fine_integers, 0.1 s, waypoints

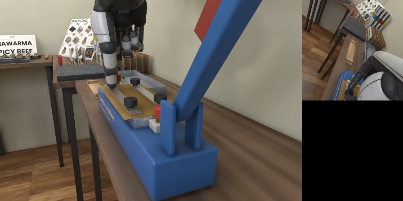R 518 -26 103, 0 0 -100, 19 98 0, 4, tips 21 48 176, 23 85 178, 9 61 102, -14 57 91, -30 56 81. Base. Camera 411 -507 205, 37 88 -31, 92 -39 0
51797,-2597,10285,-2990,-31245,40,434,2131,4756,17627,2268,8516,17815,938,6124,10155,-1396,5725,9083,-2992,5597,8137,0,0,0

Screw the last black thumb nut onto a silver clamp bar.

51839,-2615,10318,-4412,-31100,44,0,2320,6379,17216,2442,7008,17320,940,6149,9559,-1393,5774,8572,-2893,5690,7805,-8,1,3
